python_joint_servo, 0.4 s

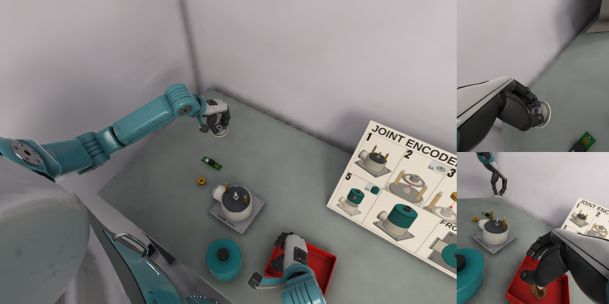R joints 42 44 -73 116 33 -45 56, 386 -57 124, -11 35 -93, 90 43 5, 31, tips 15 24 124, 24 70 126, 7 70 125. L joints 21 36 -13 98 25 -72 25, 514 360 137, 0 0 -100, -99 -16 0, 13, tips 16 -32 124, 23 -60 125, 6 -60 125. Torso joints 450. Base. Camera 189 -201 893, 31 50 -81, 79 -61 -7
right.servo_j([0.737, 0.766, -1.269, 2.024, 0.581, -0.792, 0.980])
right.gripper.move(0.031)
right.move_thumb(0.015, 0.024, 0.124)
right.move_index(0.024, 0.070, 0.126)
right.move_middle(0.007, 0.070, 0.125)
left.servo_j([0.362, 0.634, -0.228, 1.704, 0.429, -1.264, 0.435])
left.gripper.move(0.013)
left.move_thumb(0.016, -0.032, 0.124)
left.move_index(0.023, -0.060, 0.125)
left.move_middle(0.006, -0.060, 0.125)
torso.move(0.450)
base.move(0.000, 0.000, 0.000)

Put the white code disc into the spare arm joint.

right.servo_j([0.517, 0.734, -1.186, 2.141, 0.380, -0.744, 1.266])
left.servo_j([0.308, 0.568, -0.327, 1.978, 0.330, -1.437, 0.549])
left.gripper.move(0.000)
left.move_thumb(0.017, -0.046, 0.120)
left.move_index(0.022, -0.053, 0.123)
left.move_middle(0.005, -0.053, 0.122)
